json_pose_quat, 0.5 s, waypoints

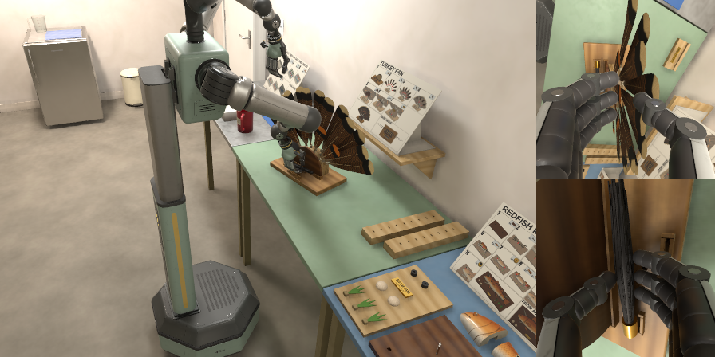R 507 5 62, 49 2 -87, -83 -32 -47, 18, tips 0 -19 145, 23 17 146, 0 17 147, -23 16 147. L 472 185 467, 23 7 -97, 93 29 24, 15, tips 0 17 145, 23 -16 146, 0 -16 147, -23 -16 146. Base. Camera -281 -1557 1120, 31 78 -54, 93 -36 1
{"right": {"position": [0.507, 0.005, 0.062], "rotation": [0.155, -0.788, 0.562, -0.198], "gripper": 0.018, "thumb": [0.000, -0.019, 0.145], "index": [0.023, 0.017, 0.146], "middle": [0.000, 0.017, 0.147], "ring": [-0.023, 0.016, 0.147]}, "left": {"position": [0.472, 0.185, 0.467], "rotation": [0.074, 0.587, 0.801, 0.096], "gripper": 0.015, "thumb": [0.000, 0.017, 0.145], "index": [0.023, -0.016, 0.146], "middle": [0.000, -0.016, 0.147], "ring": [-0.023, -0.016, 0.146]}, "base": [0.000, 0.000, 0.000]}

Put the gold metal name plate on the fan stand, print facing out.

{"right": {"gripper": 0.025, "thumb": [0.000, -0.022, 0.145], "index": [0.023, 0.021, 0.146], "middle": [0.000, 0.020, 0.146], "ring": [-0.023, 0.020, 0.147]}, "left": {"gripper": 0.016, "middle": [0.000, -0.016, 0.146]}}
